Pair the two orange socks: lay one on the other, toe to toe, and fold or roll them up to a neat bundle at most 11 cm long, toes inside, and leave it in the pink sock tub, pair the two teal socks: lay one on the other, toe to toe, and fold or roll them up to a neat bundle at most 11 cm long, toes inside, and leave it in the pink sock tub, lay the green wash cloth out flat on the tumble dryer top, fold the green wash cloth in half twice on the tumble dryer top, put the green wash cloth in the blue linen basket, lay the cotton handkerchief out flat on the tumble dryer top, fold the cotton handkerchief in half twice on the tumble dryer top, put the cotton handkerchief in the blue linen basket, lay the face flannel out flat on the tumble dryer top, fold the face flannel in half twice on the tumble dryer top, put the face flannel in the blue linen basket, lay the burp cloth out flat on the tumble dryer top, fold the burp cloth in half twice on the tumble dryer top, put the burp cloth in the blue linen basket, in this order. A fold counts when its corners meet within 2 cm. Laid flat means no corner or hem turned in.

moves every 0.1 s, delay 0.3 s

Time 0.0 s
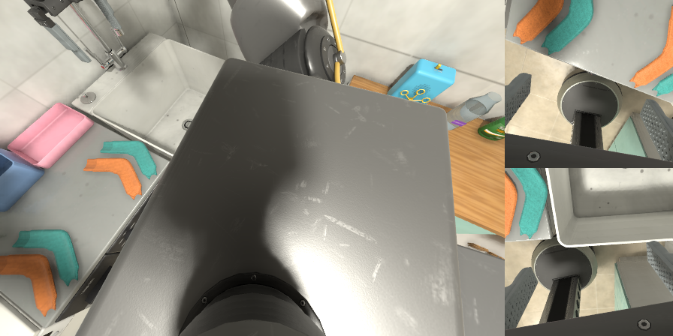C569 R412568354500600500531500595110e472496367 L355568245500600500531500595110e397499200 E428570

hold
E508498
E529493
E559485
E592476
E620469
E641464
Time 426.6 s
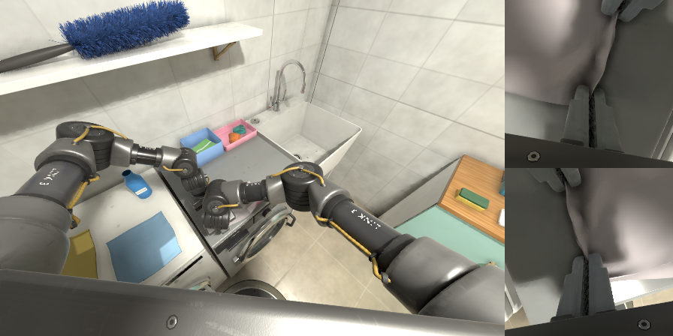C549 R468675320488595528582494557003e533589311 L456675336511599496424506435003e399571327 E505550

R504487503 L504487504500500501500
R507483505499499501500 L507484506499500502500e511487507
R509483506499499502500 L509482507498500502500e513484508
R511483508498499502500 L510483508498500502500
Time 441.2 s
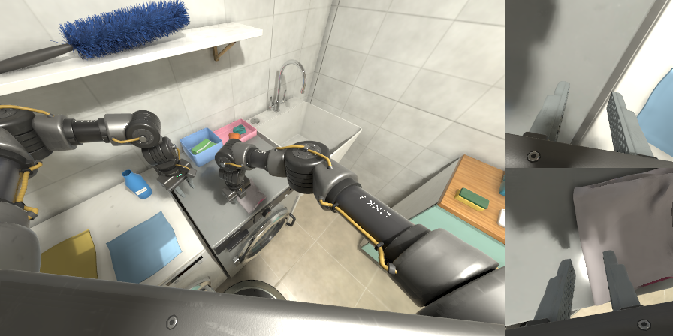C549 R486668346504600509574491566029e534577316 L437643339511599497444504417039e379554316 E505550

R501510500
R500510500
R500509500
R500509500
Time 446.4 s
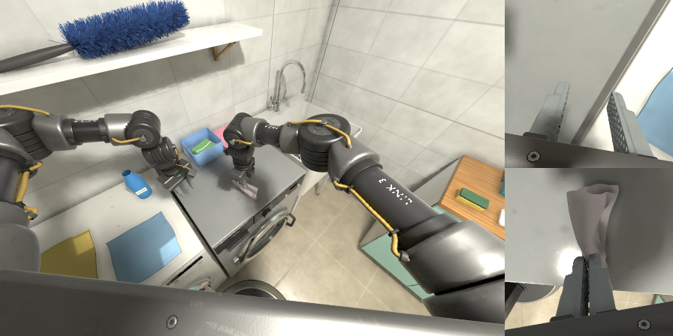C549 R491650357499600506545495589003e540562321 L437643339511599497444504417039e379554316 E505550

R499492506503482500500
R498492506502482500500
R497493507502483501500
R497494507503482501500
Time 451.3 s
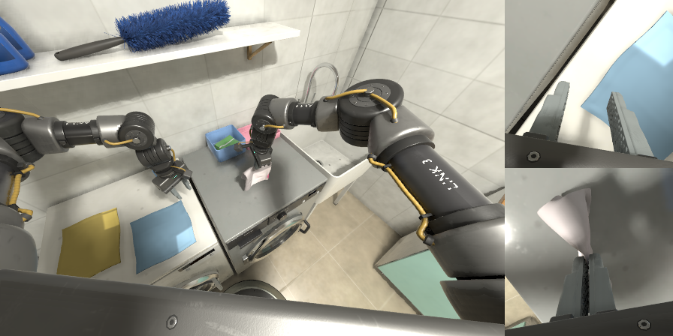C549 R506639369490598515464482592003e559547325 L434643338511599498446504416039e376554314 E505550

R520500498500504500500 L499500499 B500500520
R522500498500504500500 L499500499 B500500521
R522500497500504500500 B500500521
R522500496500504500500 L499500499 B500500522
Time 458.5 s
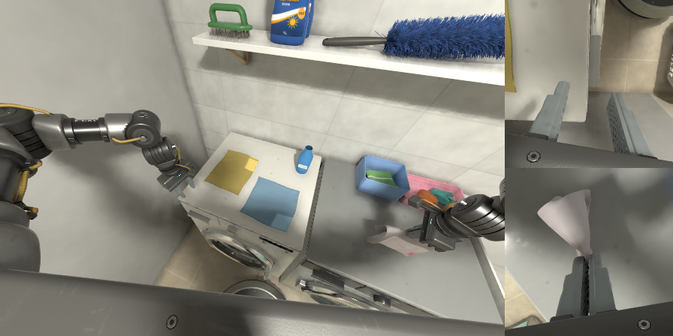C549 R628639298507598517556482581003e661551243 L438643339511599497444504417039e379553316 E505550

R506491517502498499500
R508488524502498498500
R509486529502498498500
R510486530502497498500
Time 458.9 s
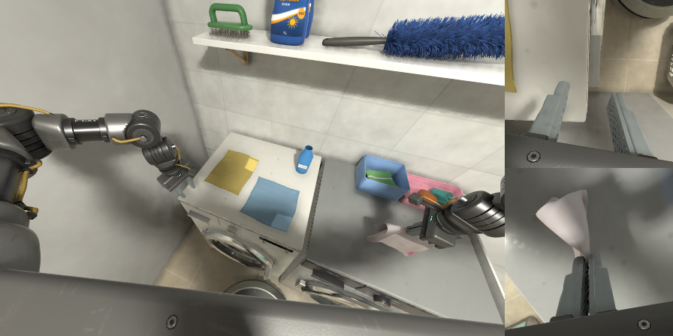C549 R629638300507598517555482582003e660550243 L438643339511599497444504417039e379553317 E505550

R510487530503497498500
R511487531503497498500
R511488531503497498500
R511489531503497498500
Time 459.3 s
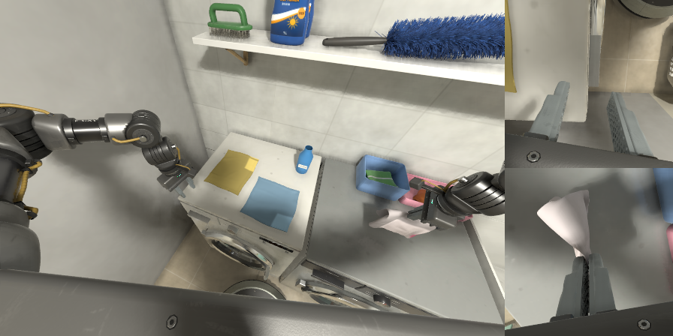C550 R633632312509597521551478583003e660548249 L438643339511599497444504417039e379553316 E505550

R511491532504496498500e495491515
R511492532504496498500e495493515
R512493533505497497500e495496515
R511495532505497497500
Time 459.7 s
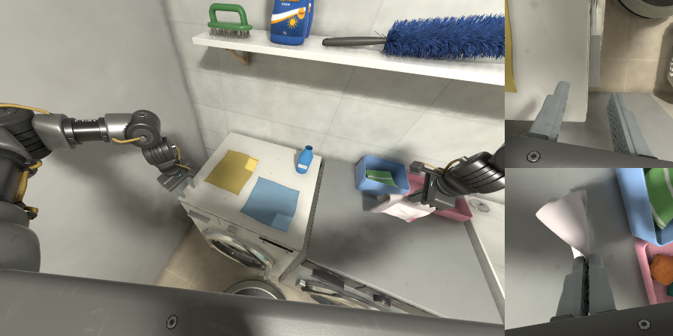C549 R638627325510596525547473584003e658546255 L438643339511599497444504417039e379553317 E505550

R512496532505497498500
R512496533505497498500
R512496533506497497500
R512497533506497497500
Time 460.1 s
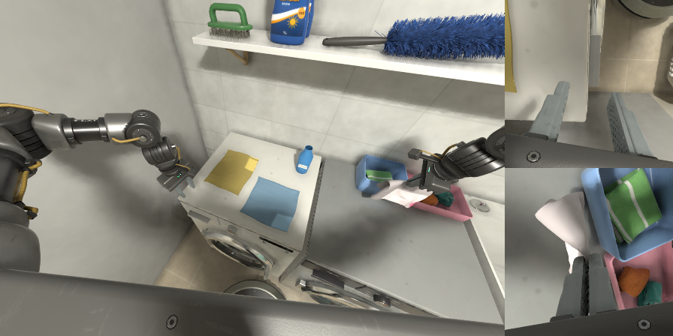C549 R643625339512594532542467585003e656543262 L438643339511599497444504417039e379553316 E505550

R513500532506497497500
R513504531505498498500
R512511529503499498500e490504521
R512516527502500499500e489504521
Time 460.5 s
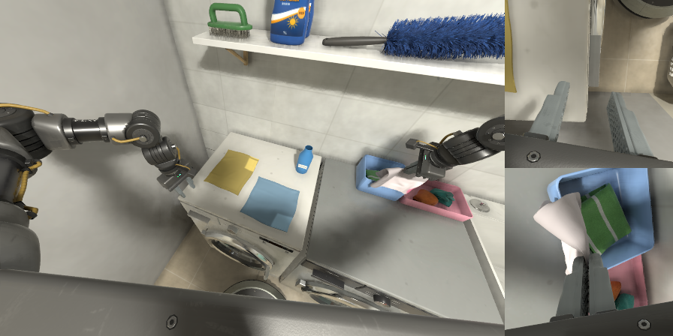C549 R648624353513591539537459584003e653544268 L438643339511599497444504417039e379553316 E505550

R512517527
R511516527500500500500
R511515528
R511514528499500500500
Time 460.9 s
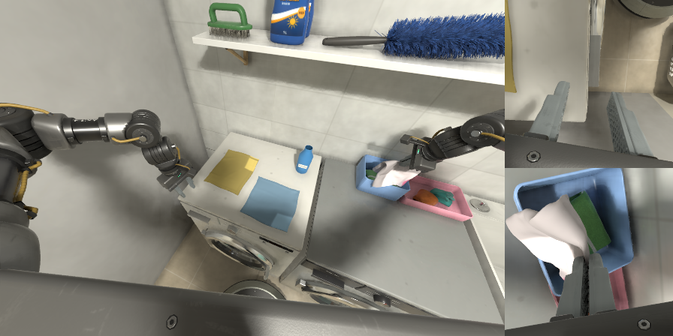C549 R653629365514589543535455582003e649546277 L438643339511599497444504417039e379553316 E505550

R512513527498500501500
R511511525498501501500
R508508520498501500500
R505504512499500500500
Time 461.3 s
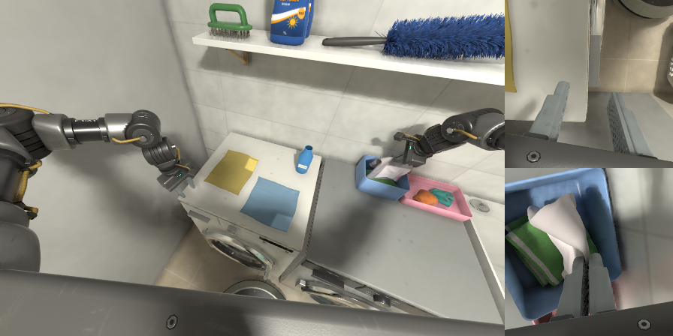C549 R658635377513590541535457583003e641550289 L438643339511599497444504417039e379553317 E505550

R502501505
R501500501500500500500
hold
hold
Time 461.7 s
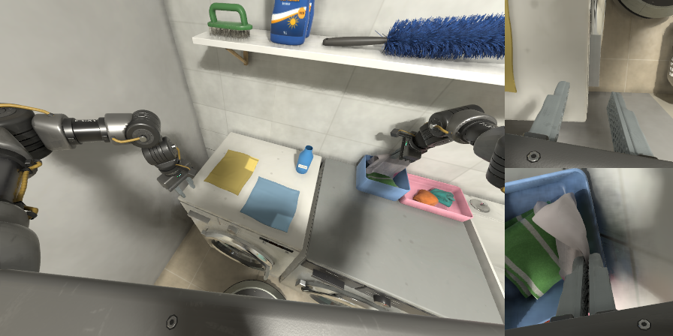C550 R661638384512591539535459584003e630556301 L438643339511599497444504417039e379553316 E505550

hold
hold
R499499500
R499499500
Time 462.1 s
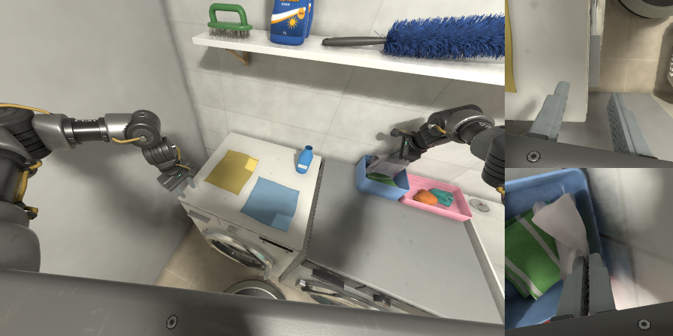C549 R661638385513591539535459584003e628557302 L438643339511599497444504417039e379553317 E505550

hold
hold
hold
hold
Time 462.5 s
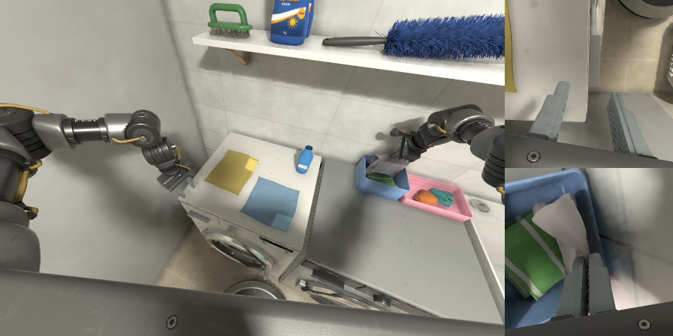C549 R661638385513591539535459584003e628557302 L438643339511599497444504417039e379553317 E505550

hold
hold
hold
hold
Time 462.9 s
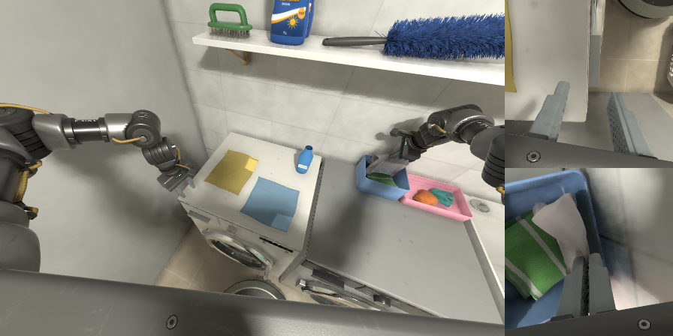C549 R661638385513591539535459584003e628557302 L438643339511599497444504417039e379553316 E505550

hold
hold
hold
hold
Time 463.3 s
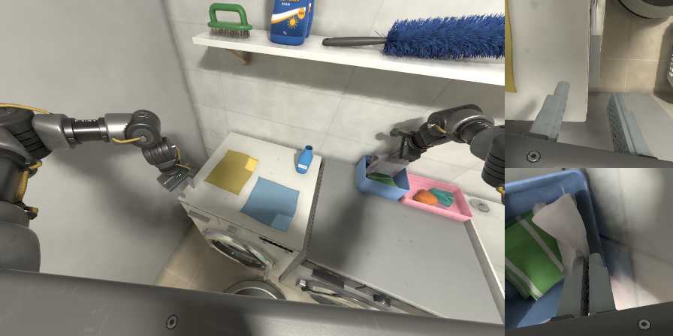C549 R661638385513591539535459584003e628557302 L438643339511599497444504417039e379553316 E505550

hold
hold
hold
hold
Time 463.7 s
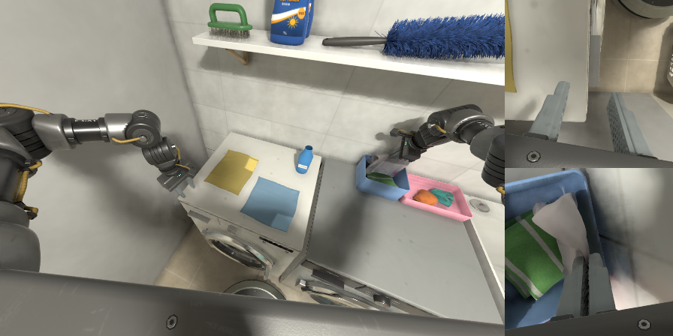C549 R661638385513591539535459584003e628557302 L438643339511599497444504417039e379553316 E505550

hold
hold
hold
hold
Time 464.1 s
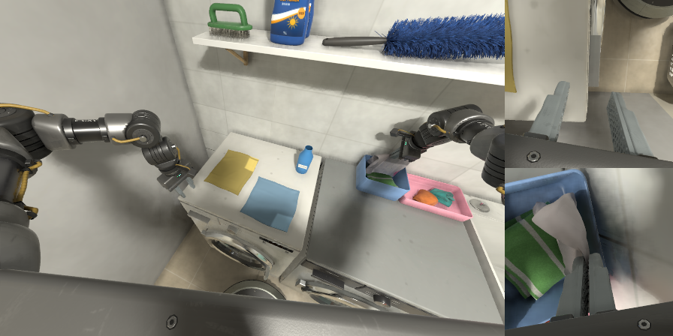C549 R661638385513591539535459584003e628557302 L438643339511599497444504417039e379553316 E505550

hold
hold
hold
hold
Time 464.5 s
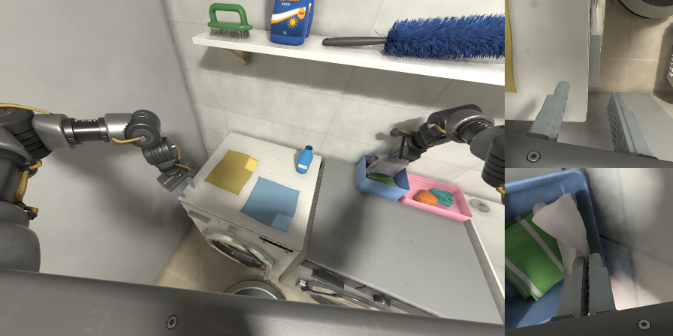C549 R661638385513591539535459584003e628557302 L438643339511599497444504417039e379553316 E505550

hold
hold
hold
R500500502501500500500
R501500504502500499500
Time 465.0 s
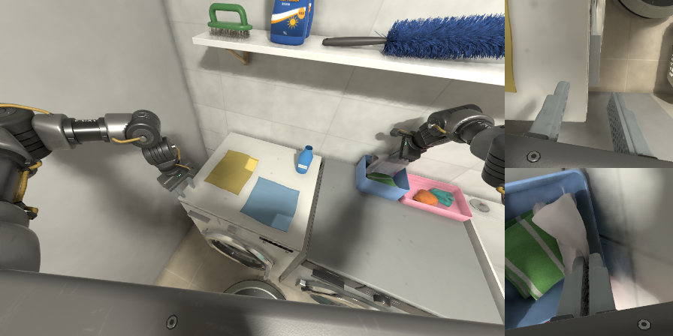C549 R661638385513591539535459584003e628557302 L438643339511599497444504417039e379553316 E505550

R503500507503500498500
R504501510505500498500
R503504509505500498500
R503508506504500499500
R501510502
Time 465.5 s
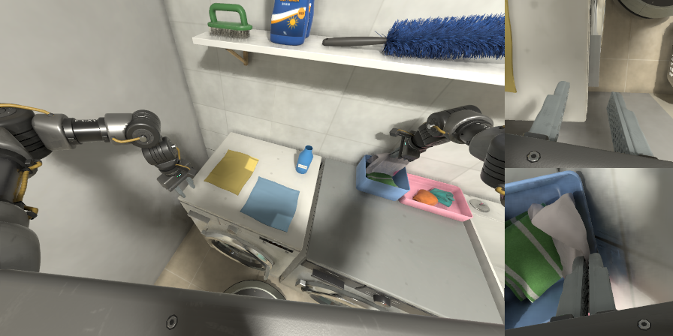C549 R662638386514590541535457583003e628557302 L438643339511599497444504417039e379553316 E505550

R500511499500500500500
R499508498499500500500
R499505498
R499502498
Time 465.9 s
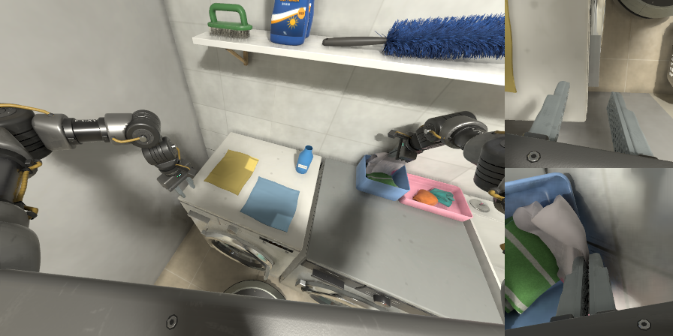C549 R663641389515588546534452581003e628561302 L438643339511599497444504417039e379553316 E505550

hold
hold
hold
hold
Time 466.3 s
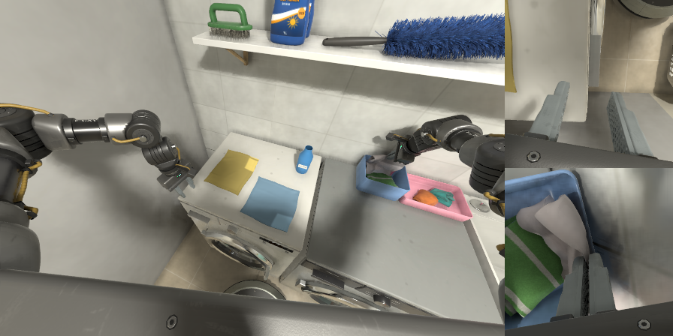C550 R662644388515588545534453581003e627562302 L438643339511599497444504417039e379553316 E505550

R500498501
R500496501
R501492502501500499500
R502489503502500499500
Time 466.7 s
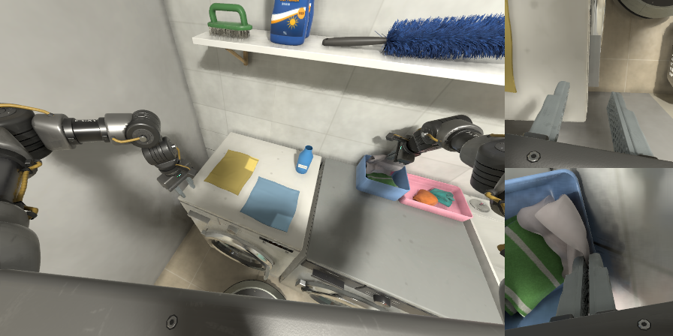C549 R662643388515588545534453581003e628562302 L438643339511599497444504417039e379553316 E505550

R502487503503500499500
R501486503504500499500
R501487503504500499500
R501488503503500499500
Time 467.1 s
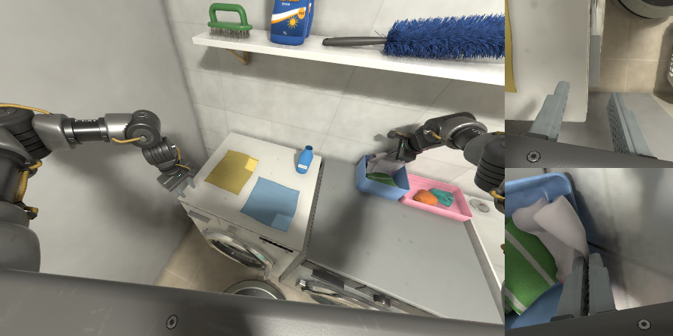C549 R663640389516587547534451580003e628560302 L438643339511599497444504417039e379553316 E505550

R502491503502500499500
R501494502502500499500
R500497501
hold
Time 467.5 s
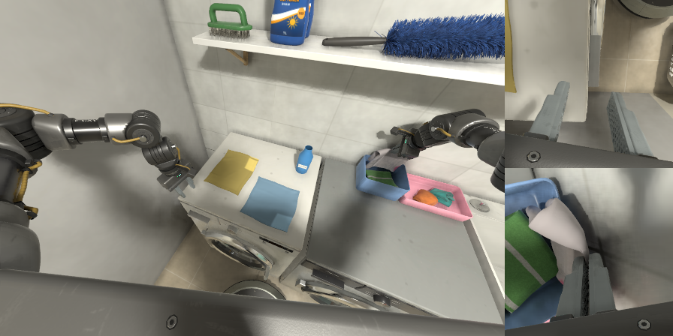C549 R663635391517584551533447578003e632557299 L438643339511599497444504417039e379553317 E505550

hold
hold
R499503499499500500500
R499506498498500500500
R498511496497500501500
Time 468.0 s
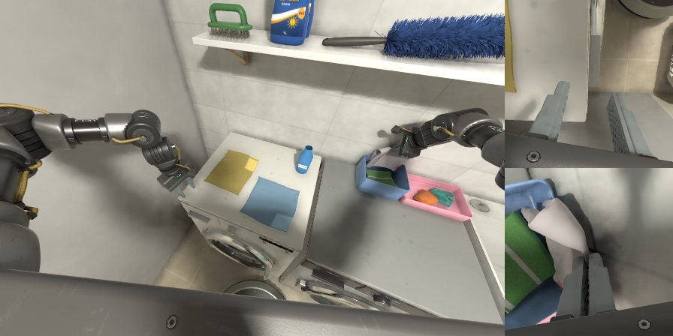C549 R663634391518584552533445577003e633556298 L438643339511599497444504417039e379553317 E505550

R497514493496500502500
R495515489495500502500
R494514485494500502500
R493513483494500503500
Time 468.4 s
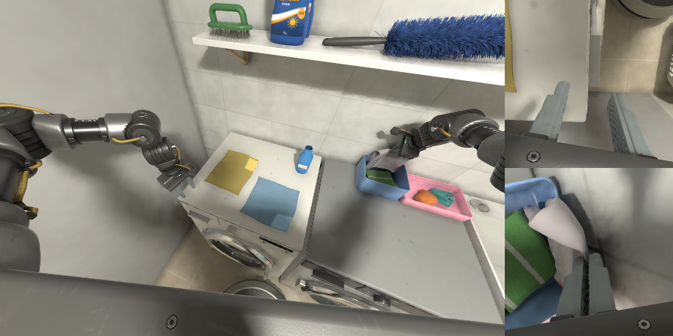C549 R663636390517585550533448578003e631558299 L438643339511599497444504417039e379553316 E505550

R494513484494500503500
R493514484494500503500
R493514484493500503500
R494514485493500503500
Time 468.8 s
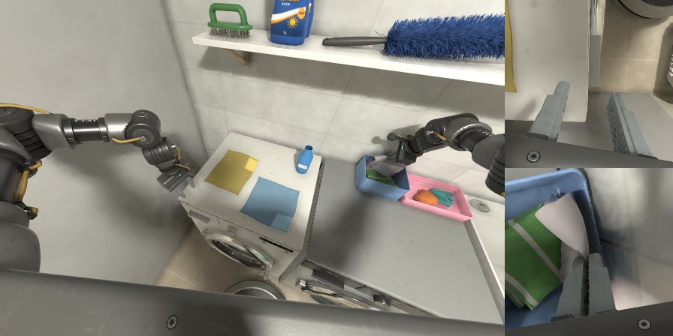C549 R661642385514589543535455582003e631559299 L438643339511599497444504417039e379553316 E505550

R493514485493500503500
R493515485493500503500
R494515485492500503500
R494515486492500503500
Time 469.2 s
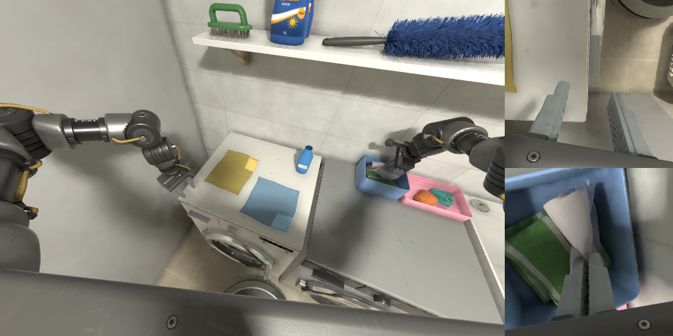C549 R658648378510593534537464586003e631561299 L438643339511599497444504417039e379553316 E505550

R494515487492500503500e486507509
R494516487492500503500
R495514488493500503500
R497511491495500502500
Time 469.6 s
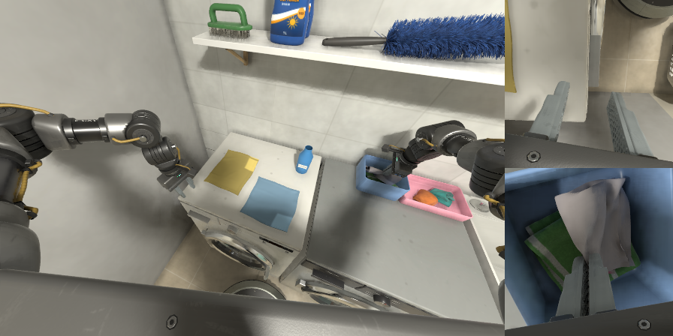C549 R655655372506597524538476589003e627564302 L438643339511599497444504417039e379553317 E505550

R498507495496500501500
hold
hold
hold
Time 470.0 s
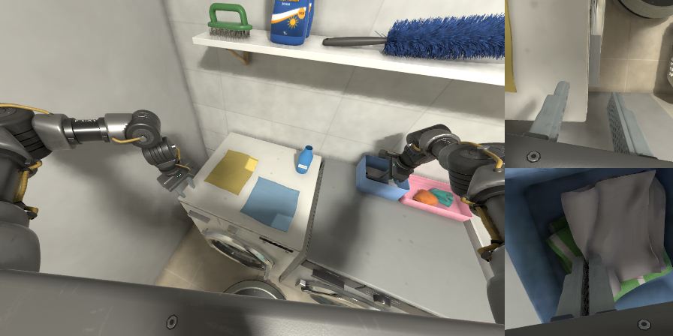C549 R654661367502599514539486591003e622569306 L438643339511599497444504417039e379553316 E505550

hold
hold
hold
R501497501501500500500
R502493503503500500500
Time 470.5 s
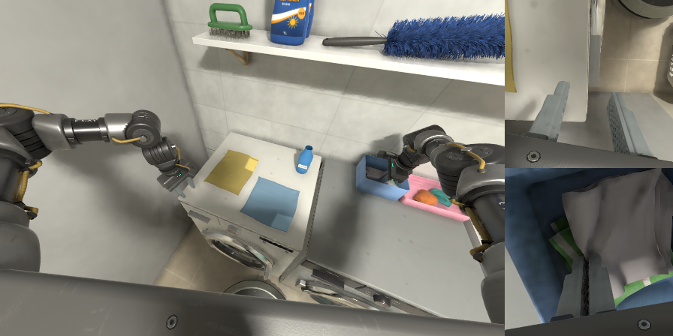C549 R653661367502599512539488591003e619571307 L438643339511599497444504417039e379553317 E505550

R504487507505500499500
R505483510507499498500
R506480512508499498500
R506479513509499499500
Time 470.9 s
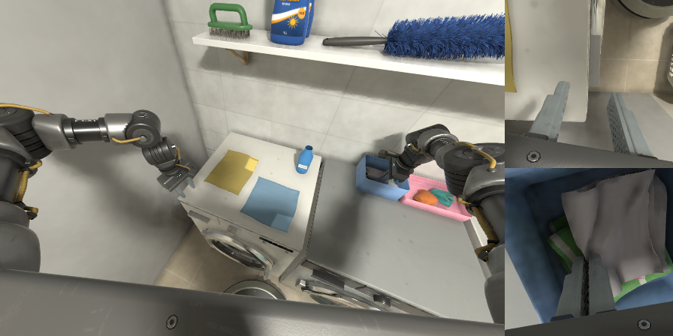C550 R654660368502599515539485591003e621569306 L438643339511599497444504417039e379553316 E505550

R506479514509499499500
R507479514509499499500
R507480514509499499500
R508480515509498499500
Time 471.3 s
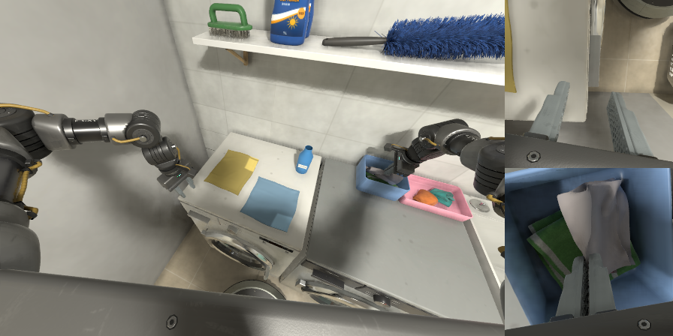C549 R656651373504596527537474589003e629563301 L438643339511599497444504417039e379553316 E505550

R507481516509497499500
R508481516509497499500
R509482516509497500500
R509483517508497500500
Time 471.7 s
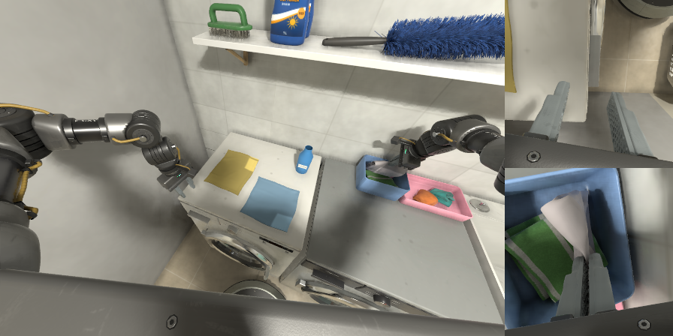C549 R659643379505592539534462586003e633559297 L438643339511599497444504417039e379553317 E505550

R509487517508497499500
R508491516509498499500
R507495511507499499500
R505498506505499499500
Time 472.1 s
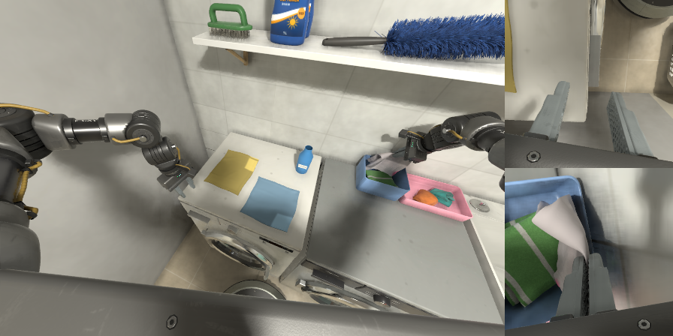C549 R663636386503587550530452582003e634558297 L438643339511599497444504417039e379553317 E505550

R502500503
R501500501
hold
hold
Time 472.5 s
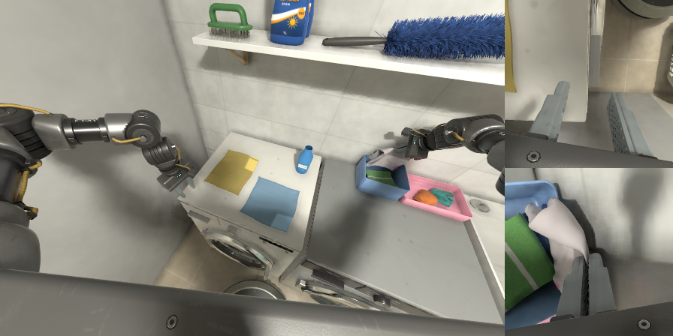C549 R665634390503582557528444578003e634559296 L438643339511599497444504417039e379553316 E505550

hold
hold
R500501500
R500503500
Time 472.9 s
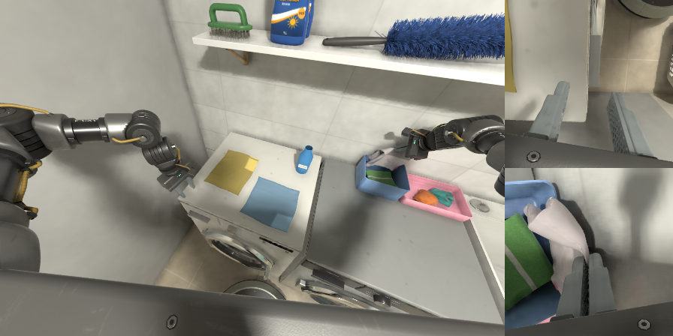C549 R666634391503582557528444578003e634560296 L438643339511599497444504417039e379553316 E505550

R499506500
R499508500499500500500
R500510500
R501510499
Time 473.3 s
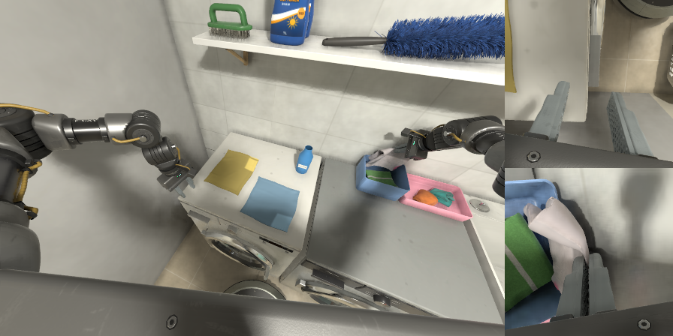C549 R665635391503582557528444578003e634560297 L438643339511599497444504417039e379553316 E505550

R501507500
R500504500
R499502499499501500500
R500501499
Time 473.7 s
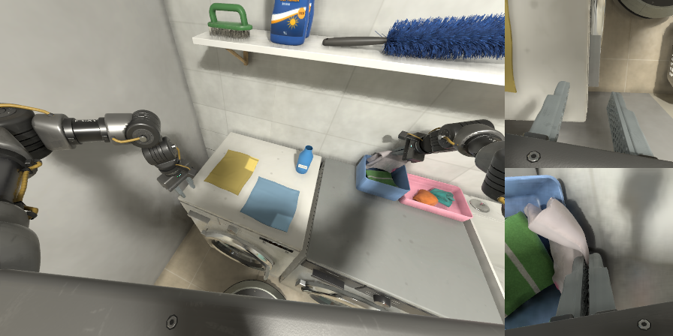C550 R666639391503582557528445579003e632563298 L438643339511599497444504417039e379553316 E505550

R500500500500500500500
hold
hold
hold
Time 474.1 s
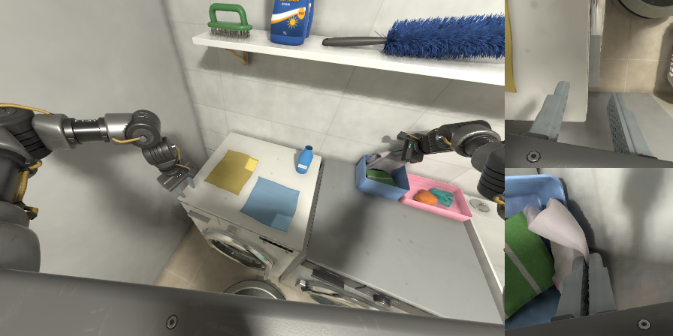C549 R665640391504583556529446579003e631564299 L438643339511599497444504417039e379553316 E505550

hold
R499502499499500500500
R498504497498500500500
R497508494497501501500
R496509490495502501500
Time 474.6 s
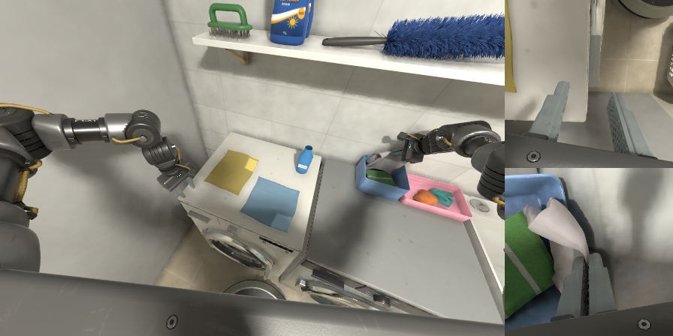C549 R665640391504583556529445579003e631564299 L438643339511599497444504417039e379553316 E505550

R493510487494502500500
R492510485494502500500
R492511484493502500500
R492511485493502501500
